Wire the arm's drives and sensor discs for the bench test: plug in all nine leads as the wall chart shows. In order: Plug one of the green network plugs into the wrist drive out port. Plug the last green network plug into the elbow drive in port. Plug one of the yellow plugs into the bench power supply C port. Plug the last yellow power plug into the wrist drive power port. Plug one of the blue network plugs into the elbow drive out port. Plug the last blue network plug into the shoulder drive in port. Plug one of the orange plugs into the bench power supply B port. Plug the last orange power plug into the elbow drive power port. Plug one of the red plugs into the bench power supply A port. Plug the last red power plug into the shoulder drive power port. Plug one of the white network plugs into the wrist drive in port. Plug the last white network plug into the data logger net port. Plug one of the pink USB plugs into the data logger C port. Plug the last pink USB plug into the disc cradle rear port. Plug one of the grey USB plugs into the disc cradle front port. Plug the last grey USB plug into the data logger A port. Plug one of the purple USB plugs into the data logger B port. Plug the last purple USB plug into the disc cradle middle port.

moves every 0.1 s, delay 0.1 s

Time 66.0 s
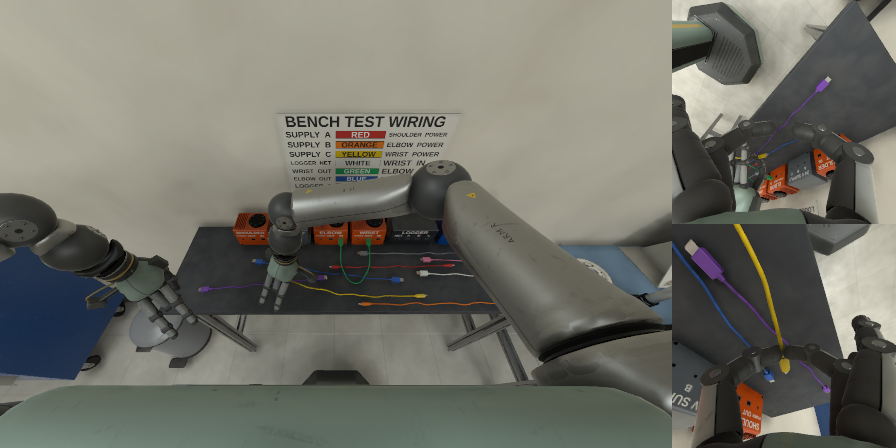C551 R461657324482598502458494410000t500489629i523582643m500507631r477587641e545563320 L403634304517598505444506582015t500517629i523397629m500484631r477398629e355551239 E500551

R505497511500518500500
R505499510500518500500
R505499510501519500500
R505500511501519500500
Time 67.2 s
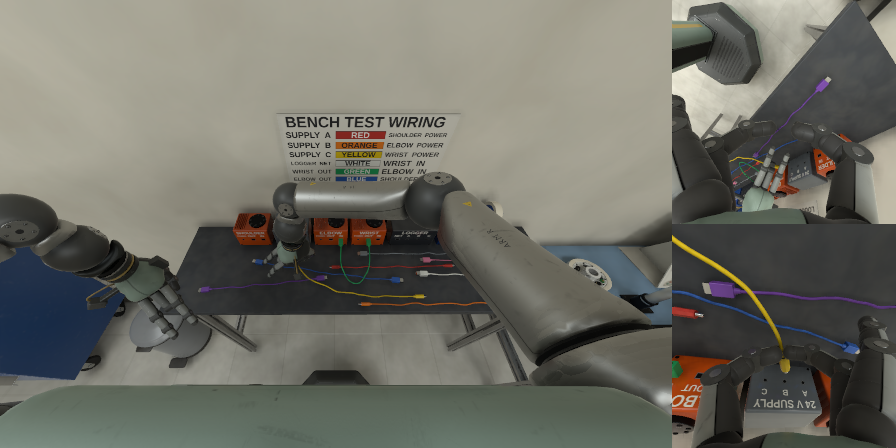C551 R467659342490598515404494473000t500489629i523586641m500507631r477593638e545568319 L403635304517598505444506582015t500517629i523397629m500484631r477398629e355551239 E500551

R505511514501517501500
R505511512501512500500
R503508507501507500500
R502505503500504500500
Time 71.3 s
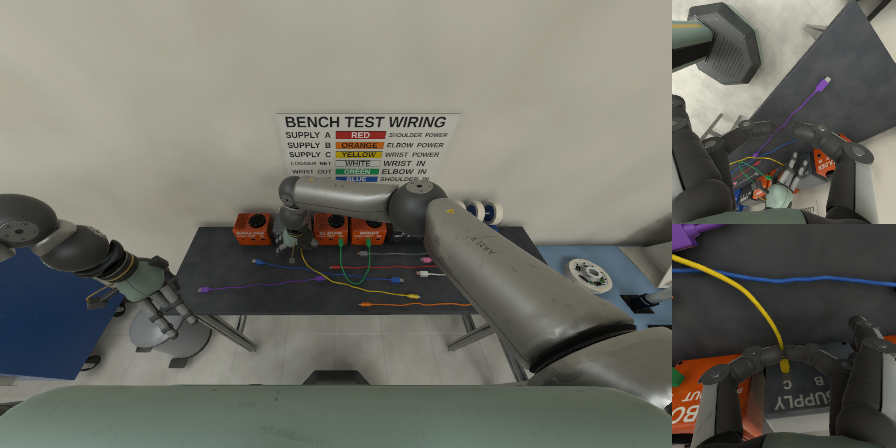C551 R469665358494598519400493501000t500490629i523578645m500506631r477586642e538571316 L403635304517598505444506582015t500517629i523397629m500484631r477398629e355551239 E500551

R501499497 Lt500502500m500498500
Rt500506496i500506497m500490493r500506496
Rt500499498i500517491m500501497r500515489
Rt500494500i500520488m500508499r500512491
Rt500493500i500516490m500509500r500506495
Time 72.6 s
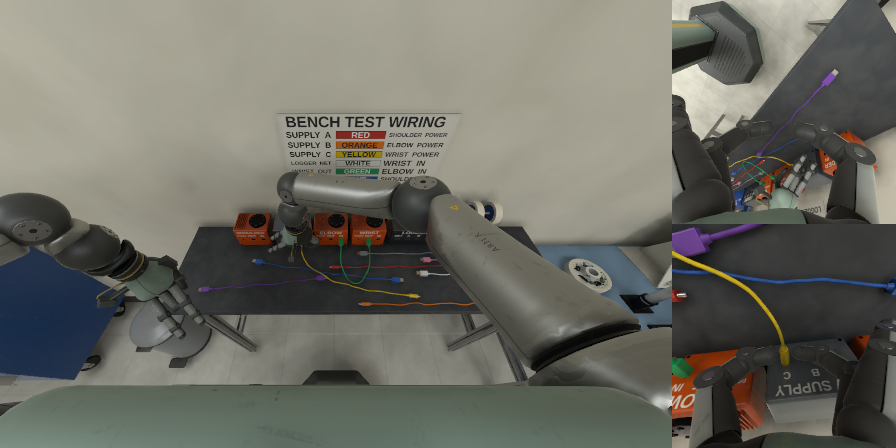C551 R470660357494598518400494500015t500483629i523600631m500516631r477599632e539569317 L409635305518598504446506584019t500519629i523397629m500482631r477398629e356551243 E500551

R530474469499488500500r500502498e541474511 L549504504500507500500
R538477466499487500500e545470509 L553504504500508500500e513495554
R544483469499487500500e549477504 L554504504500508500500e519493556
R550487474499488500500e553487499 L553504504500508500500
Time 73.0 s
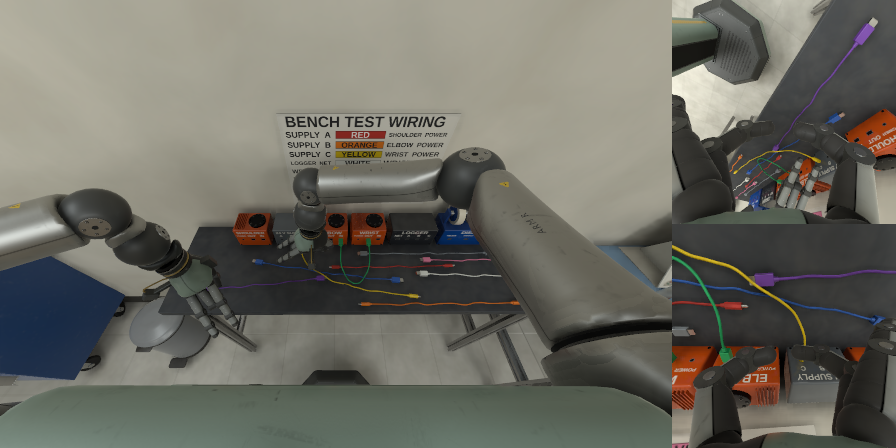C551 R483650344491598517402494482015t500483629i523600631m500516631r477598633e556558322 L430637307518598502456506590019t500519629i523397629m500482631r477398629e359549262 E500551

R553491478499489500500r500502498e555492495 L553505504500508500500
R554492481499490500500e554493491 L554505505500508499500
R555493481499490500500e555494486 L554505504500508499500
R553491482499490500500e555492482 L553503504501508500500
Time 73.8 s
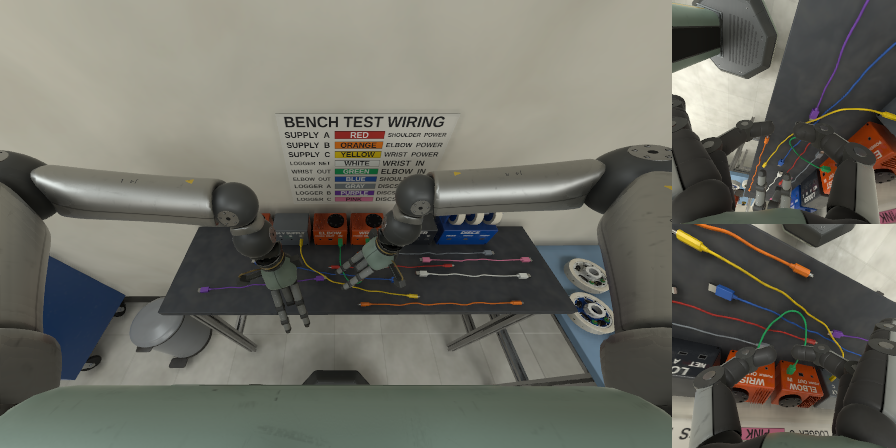C551 R528643327487598513412494452015t500483629i523600631m500516631r477596635e604550310 L475642311518598497479506598019t500519629i523397629m500482631r477398629e391549306 E500551

R553492482499490500500 L553505504500508500500
R553493482500490499500 L553505504501508500500
R553493482500490499500 L552505504501508499500
R552492482499491500500 L551504504501508499500
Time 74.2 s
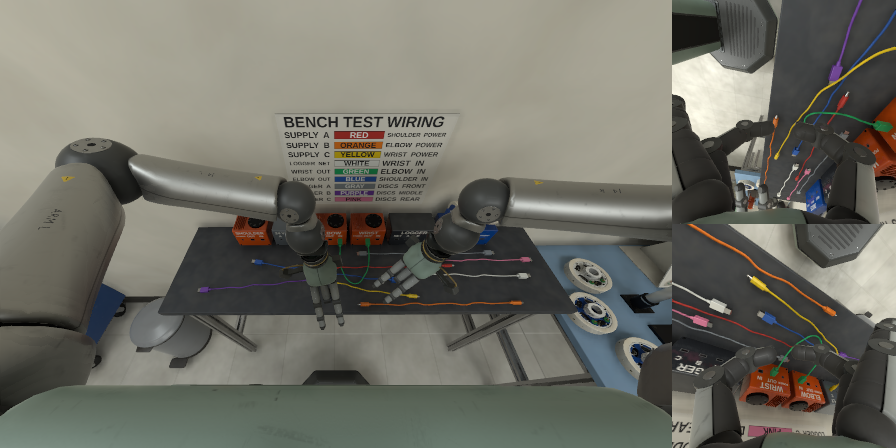C551 R551640320485598511421494440015t500483629i523600631m500516631r477596635e626548290 L498645313517598495491506599019t500519629i523397629m500482631r477398629e413552318 E500551

R551492481499490500500 L551504504500509500500
R552492482500490499500 L552505504500508500500
R552492482500490499500 L551505504501508499500
R551492482500490499500 L550504504501508499500e552500499
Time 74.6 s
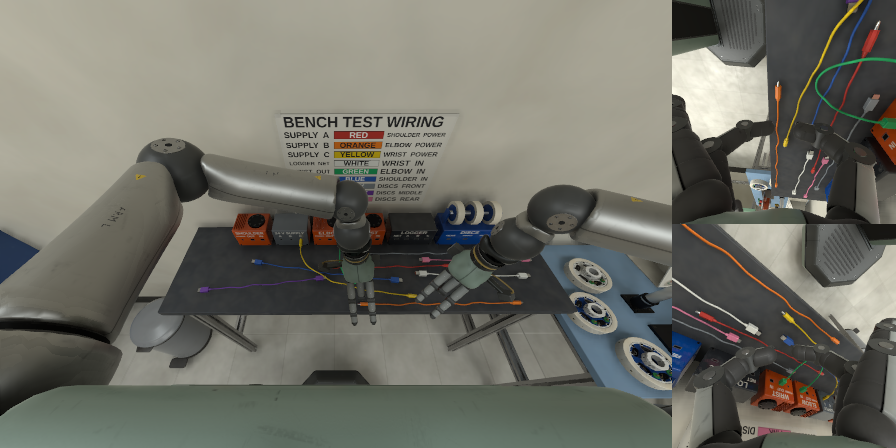C551 R574637313483598508430494429015t500483629i523600631m500516631r477596635e640549265 L521647315516598493504507600019t500519629i523397629m500482631r477398629e436555323 E500551

R549493483499491499500 L547504504501507500500
R546493484499491500500 L542503504500507500500
R534495488500493500500 L532503503500505499500
R523496491500496499500 L523502502501503499500
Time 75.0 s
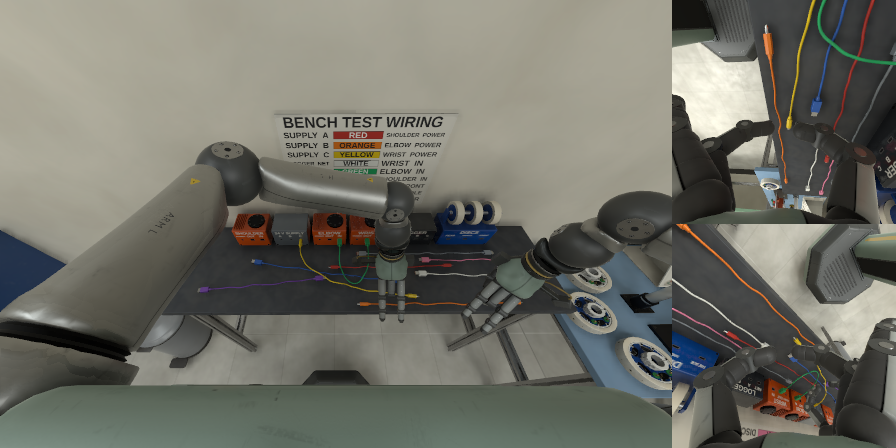C551 R595634306482598506441493420015t500483629i523600631m500516631r477596635e645550242 L541650317515598491515507599019t500519629i523397629m500482631r477398629e458555321 E500551

R510497495500498499500 L511500500501502499500
L502499499
hold
hold
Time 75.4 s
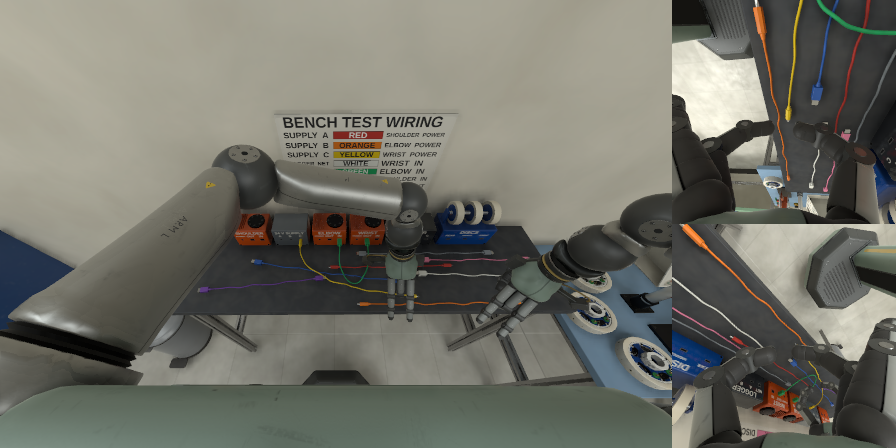C551 R599633304482598505443494418015t500483629i523600631m500516631r477596635e645551236 L546650318516598491517506598019t500519629i523397629m500482631r477398629e464555320 E500551

hold
hold
L498500499
R498499499 L497500499
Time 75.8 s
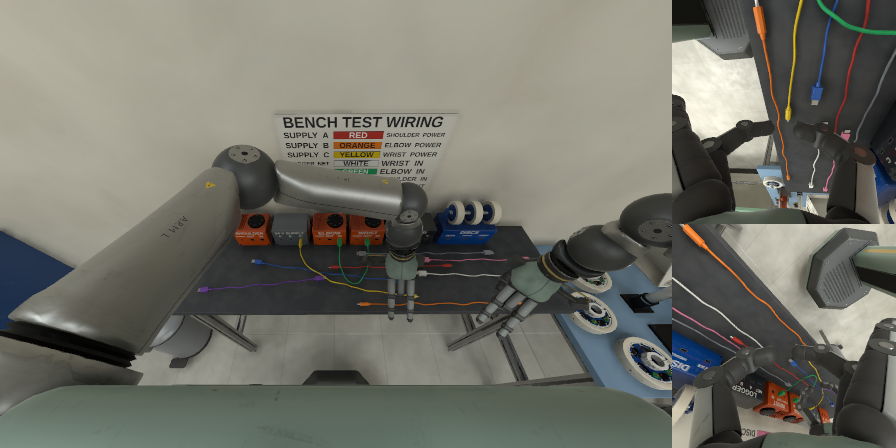C551 R599634304482598505443494418015t500483629i523600631m500516631r477596635e645551236 L546650318516598491517506598019t500519629i523397629m500482631r477398629e464556320 E500551

hold
hold
R498499499
hold
R499499499 B499496501
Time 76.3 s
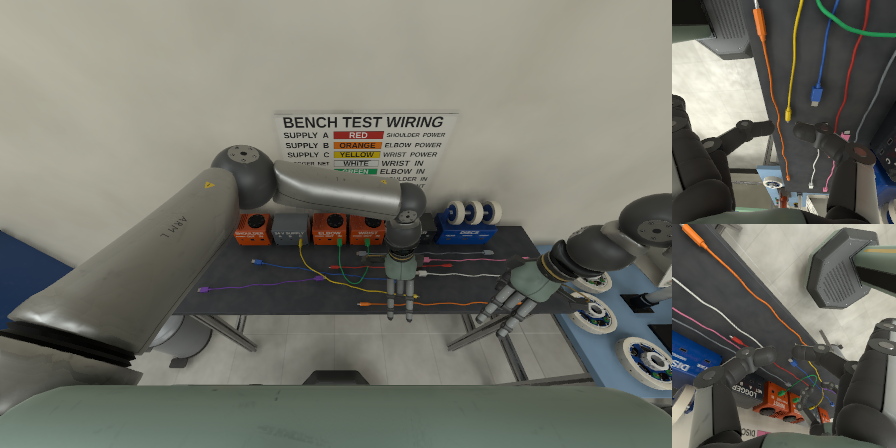C551 R599634304482598505443494418015t500483629i523600631m500516631r477596635e645551237 L545650318516598491517506598019t500519629i523397629m500482631r477398629e464556320 E500551

B498486503
B496476506
B495472507
B496479505
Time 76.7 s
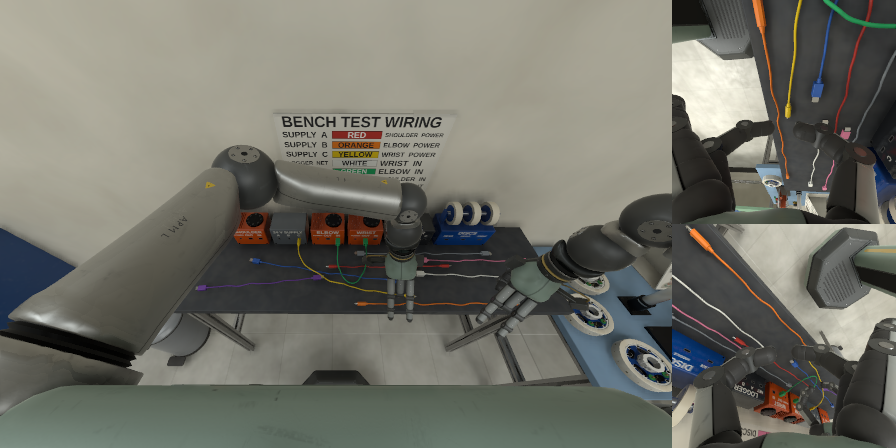C551 R600633304483598505443494418015t500483629i523600631m500516631r477596635e648551236 L546650318517598491517506598019t500519629i523397629m500482631r477398629e467556319 E500551

hold
hold
hold
hold
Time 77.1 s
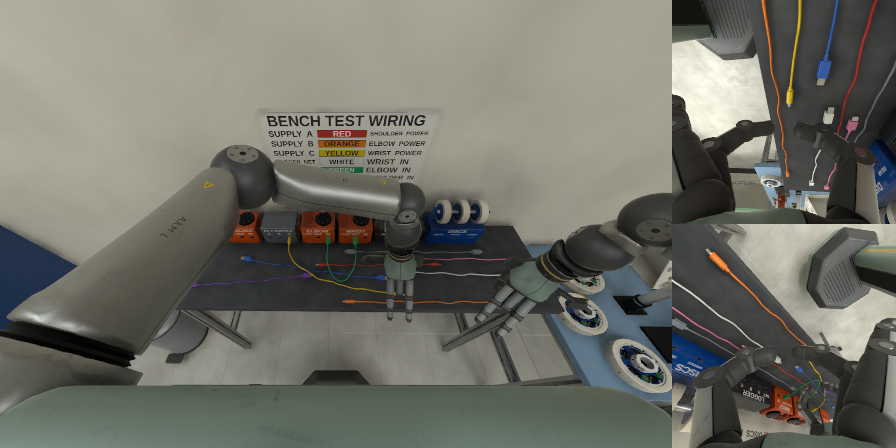C551 R597634305481598505443494418015t500483629i523600631m500516631r477596635e643551238 L544650318516598491517506598019t500519629i523397629m500482631r477398629e461556320 E500551

hold
hold
hold
hold
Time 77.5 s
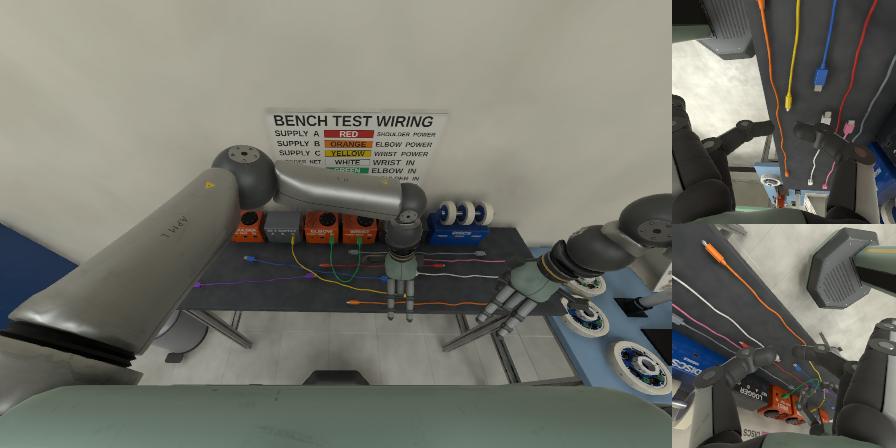C551 R599634304482598505443494418015t500483629i523600631m500516631r477596635e646551236 L546650318516598491517506598019t500519629i523397629m500482631r477398629e465556320 E500551

hold
hold
R499499499 L499506500
L502514500
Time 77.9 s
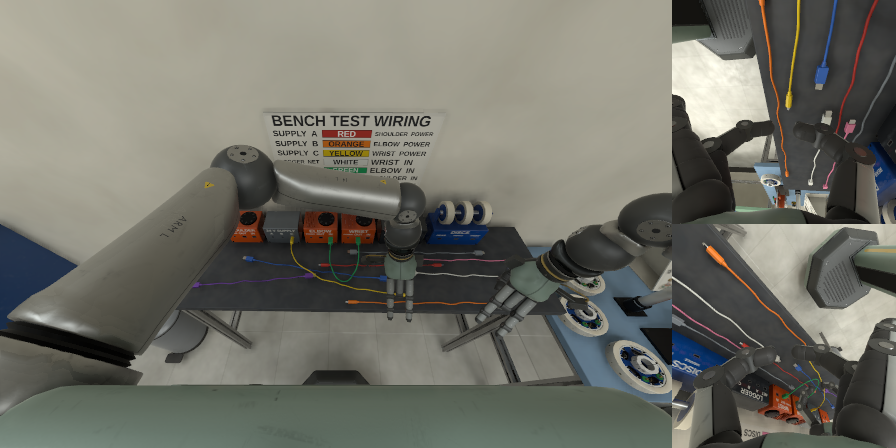C551 R599633304482598505443494418015t500483629i523600631m500516631r477596635e646551237 L545650318516598491517506598019t500519629i523397629m500482631r477398629e464556320 E500551

L503522500500501500500
L503526502
L501523502
L499515501
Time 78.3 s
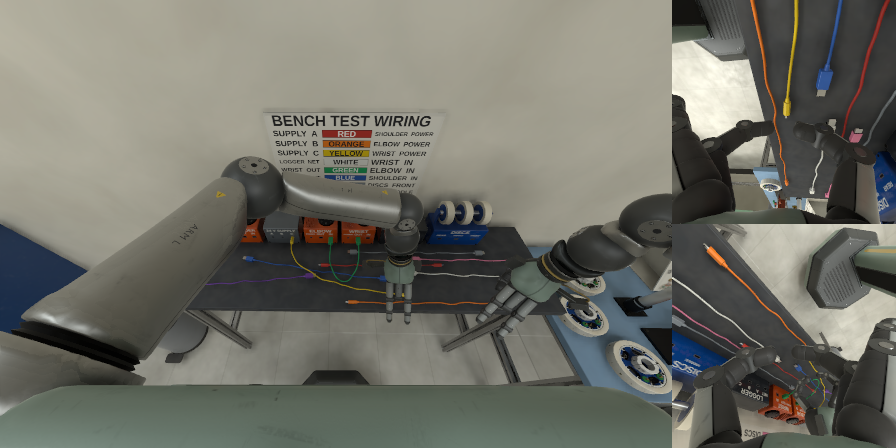C551 R599634304482598505443494418015t500483629i523600631m500516631r477596635e645551236 L546659319516598491518506598019t500519629i523397629m500482631r477398629e466561318 E500551

L499508500
L499503499
L499500499500501500500
hold
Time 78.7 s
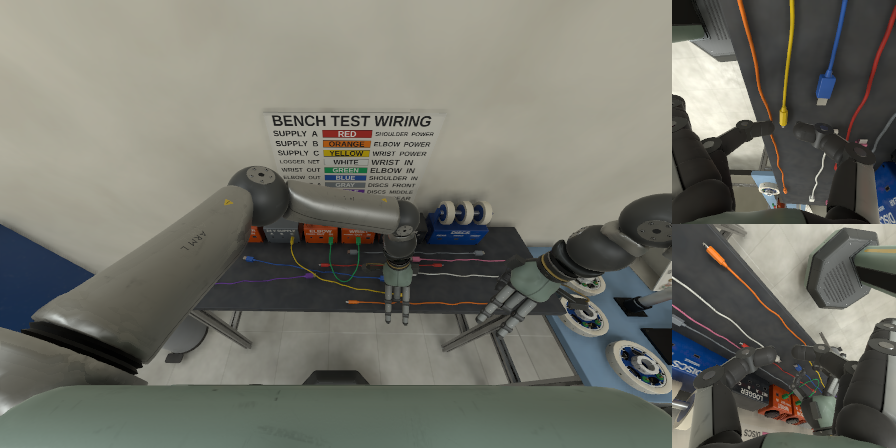C551 R599634304482598505443494418015t500483629i523600631m500516631r477596635e645551236 L547664319516598491518506598019t500519629i523397629m500482631r477398629e468564318 E500551

L499499499
hold
L499501499t500499500m500502500
L500507498501498500500
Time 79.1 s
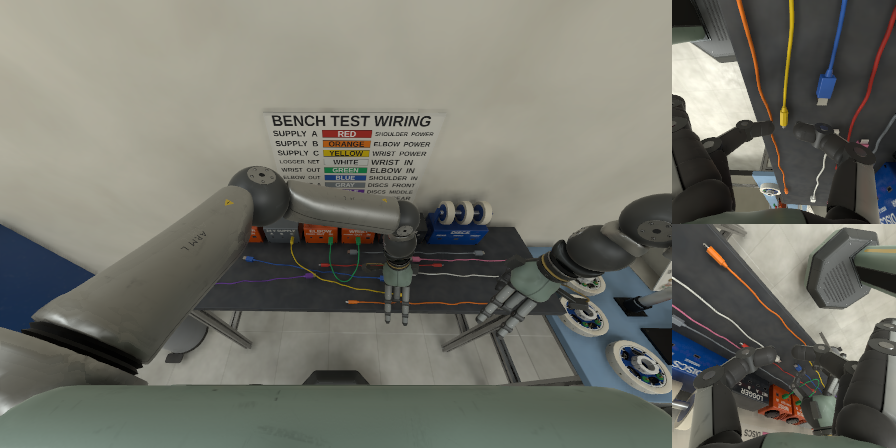C551 R599634304482598505443494418015t500483629i523600631m500516631r477596635e645551236 L547664319516598491519506598019t500519629i523397629m500482631r477398629e468564318 E500551

L500514496501497499500
L500519496500497499500
L500520497500498500500
L500517497
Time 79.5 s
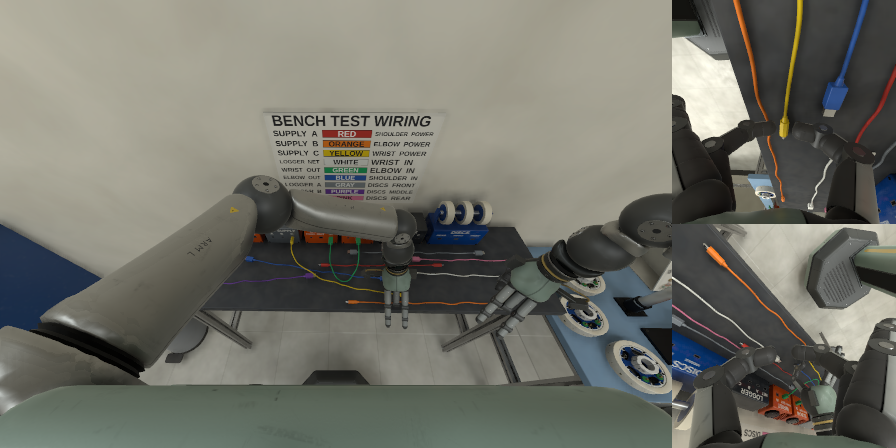C551 R599634304482598505443494418015t500483629i523600631m500516631r477596635e645551237 L547671318517598491515506599016t500518629i523397629m500484631r477398629e468568317 E500551

L499511499
L499505499
hold
hold
L497501498500500500500t500498501m500504500
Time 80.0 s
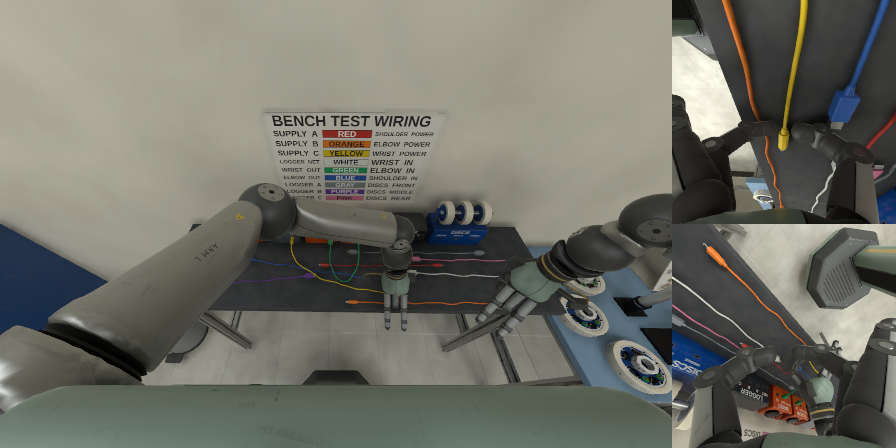C551 R599634304482598505443494418015t500483629i523600631m500516631r477596635e645551237 L547675318517598492515505599015t500517628i523397629m500484631r477398629e470571316 E500551

L496501499t500497501m500505500
Lm500505500
Lt500497501m500505500
Lt500497501m500505500
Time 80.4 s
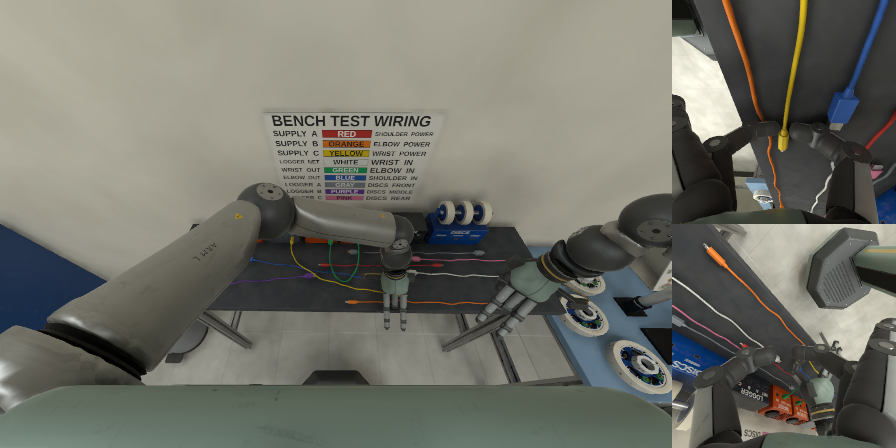C551 R599634304482598505443494418015t500483629i523600631m500516631r477596635e645551237 L547675318517598492515505599008t500515628i523397629m500489631r477398629e469571316 E500551

Lt500497501m500505500
Lt500497501m500505500
Lt500497501m500505500
Lt500500499m500503499
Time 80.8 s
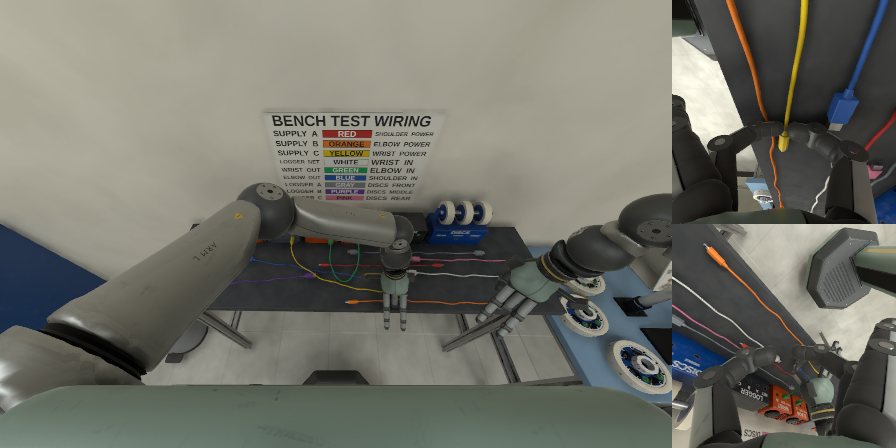C551 R599634304482598505443494418015t500483629i523600631m500516631r477596635e645551237 L547675318517598492515505599001t500512629i523397629m500493631r477398629e469571316 E500551

Lt500496498i500504503m500509495r500504503
Lt500492495i500506505m500514491r500506505
Lt500491495i500506505m500515490r500506505
Li500506505r500506505
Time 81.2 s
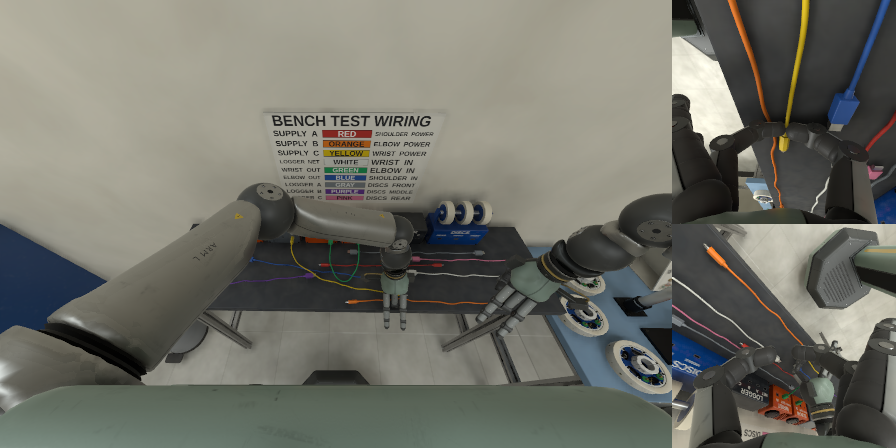C551 R599634304482598505443494418015t500483629i523600631m500516631r477596635e645551237 L547675318517598492515506599000t500511628i523401632m500495630r477402632e469571316 E500551

L498499499i500506505r500506505
L498492499t500494497i500507505m500511494r500507505
L498484500500498500500t500496499i500507504m500507497r500507504
L495476503500493500500t500498499i500505503m500505498r500503502
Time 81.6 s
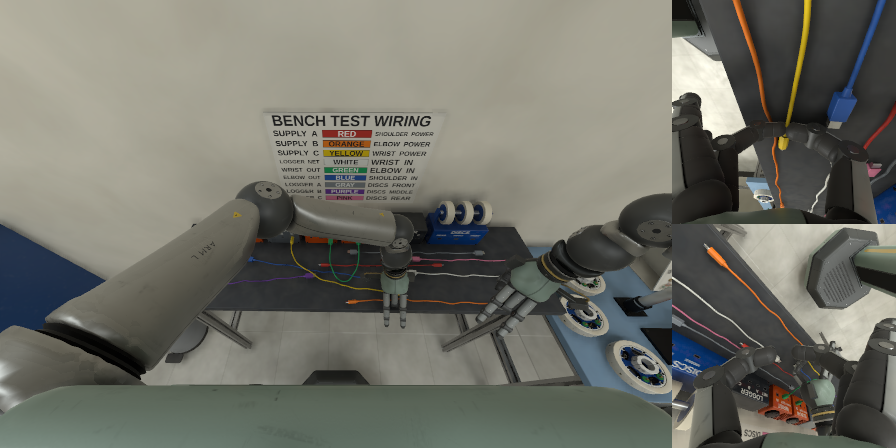C551 R599634304482598505443494418015t500483629i523600631m500516631r477596635e645551237 L546673318517598492515506599000t500511628i523408638m500495630r477409638e468570316 E500551

L492472506499487500500t500497499i500503502r500503501
L490474508499484500500r500502501
L489479509500482500500
L488484509500482500500
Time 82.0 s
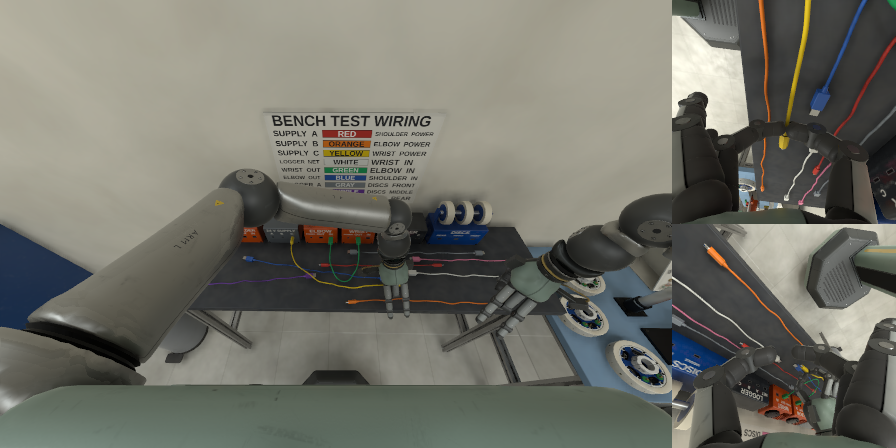C551 R599634304482598505443494418015t500483629i523600631m500516631r477596635e645551237 L544663322518598495495506600000t500511629i523412640m500494631r477413640e463566319 E500551

L488488509500482500500
L487491510500481500500e488497503
L487493509500481500500
L487496509500482500500
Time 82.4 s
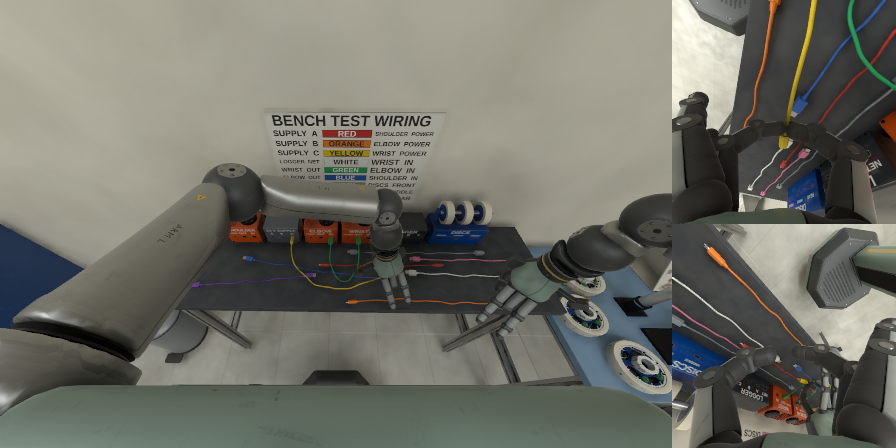C551 R599634304482598505443494418015t500483629i523600631m500516631r477596635e645551236 L538658327518598500467506594000t500511629i523413640m500494631r477413641e456564320 E500551

L486498508500482500500r500499500
L486498509500482500500
L486498510501482500500
L486499509501482500500
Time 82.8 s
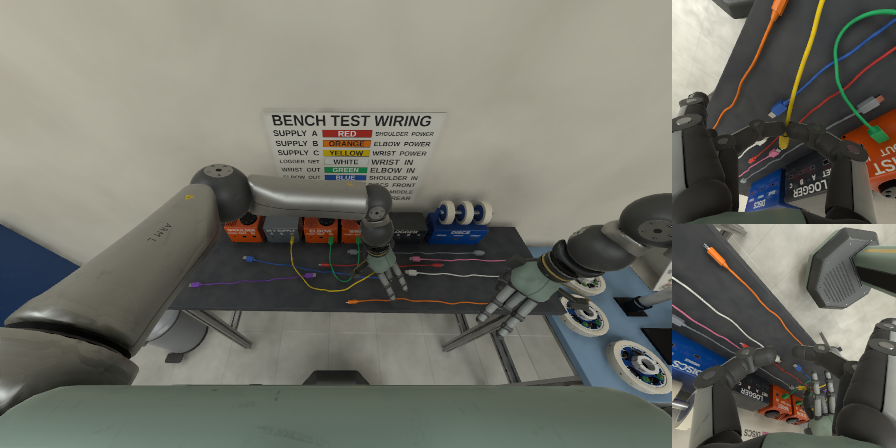C551 R599633304482598505443494418015t500483629i523600631m500516631r477596635e645551236 L533657331518598505442506581000t500511629i523413640m500494631r477412640e451565321 E500551

L486500509500481500500
L486501509500482500500
L484502511500482500500
L484502511500482500500
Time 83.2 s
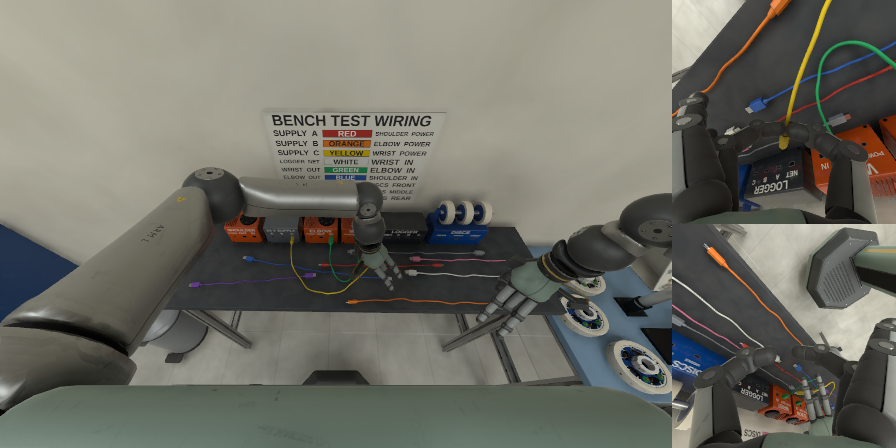C551 R599633304482598505443494418015t500483629i523600631m500516631r477596635e645551236 L527657336515598510422506562000t500511629i523413640m500494631r477412640e447567321 E500551

L484503511500482500500
L483504512501481500500
L483505512501481500500
L483505512500482500500
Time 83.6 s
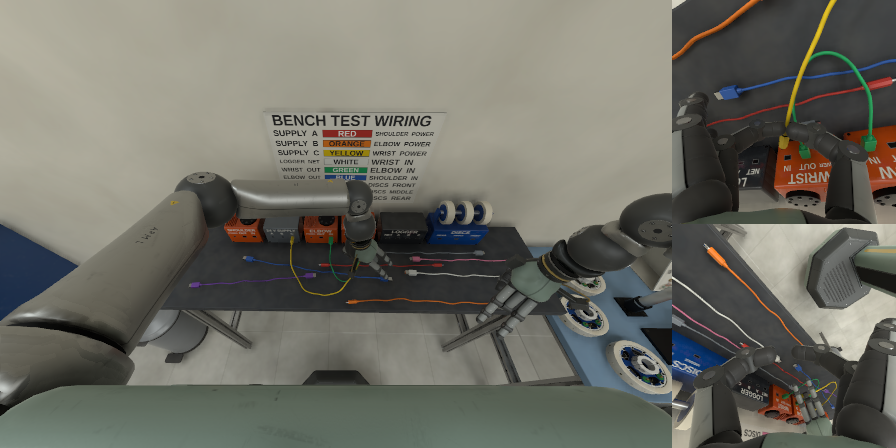C551 R599633304482598505443494418015t500483629i523600631m500516631r477596635e646551236 L520659341512598514408506538000t500511629i523413640m500494631r477412640e443569321 E500551

L483506513500482500500e494502499
L484509514501482500500
L485512514501484500500
L490511510500488500500
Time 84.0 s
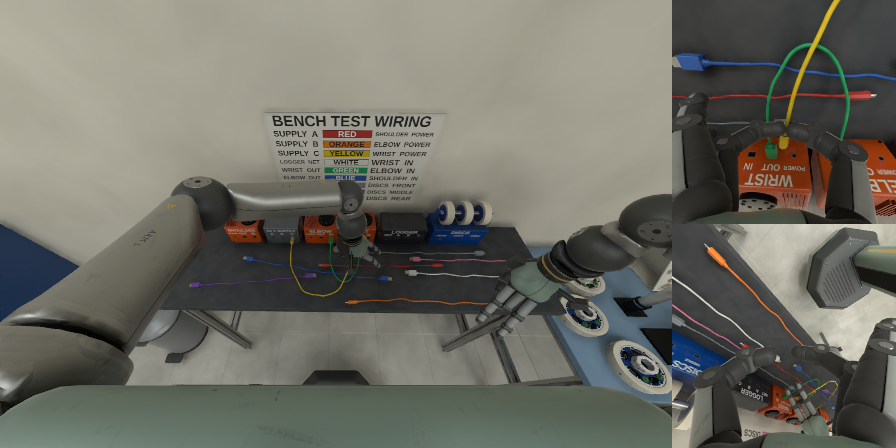C551 R599634304482598505443494418015t500483629i523600631m500516631r477596635e646551236 L514663348507598517401505512000t500511629i523413640m500494631r477412640e440571320 E500551

L494508507500493500500
L497504504501497500500
L498501501501498500500
L498500499
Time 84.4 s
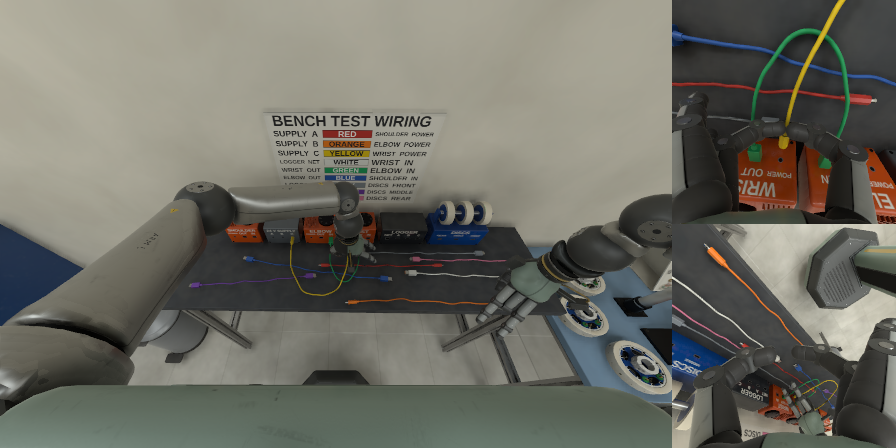C551 R599634304482598505443494418015t500483629i523600631m500516631r477596635e646551236 L511667351506598518400505502000t500511629i523413640m500494631r477412640e440574320 E500551

L499500499
hold
L499499499
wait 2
L500498504501500499500
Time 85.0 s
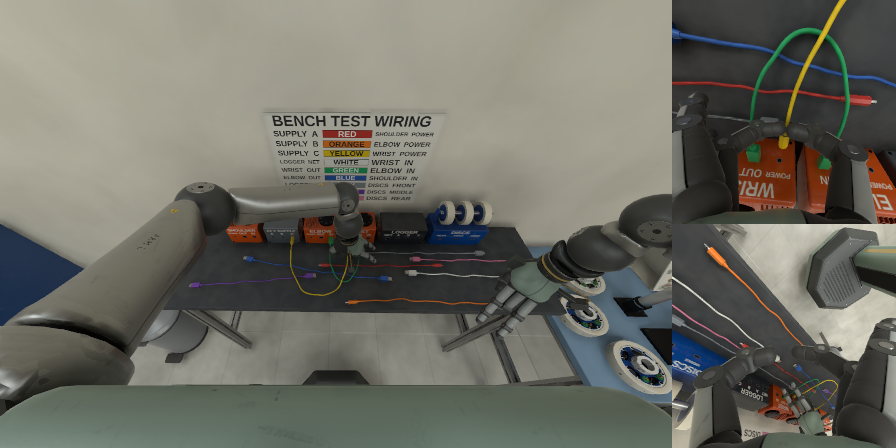C551 R599634304482598505443494418015t500483629i523600631m500516631r477596635e646551236 L511667351505598518400505501000t500511629i523413640m500494631r477412640e440574320 E500551

L500498509502500499500
L500498511503500499500
L501498511
L500498510
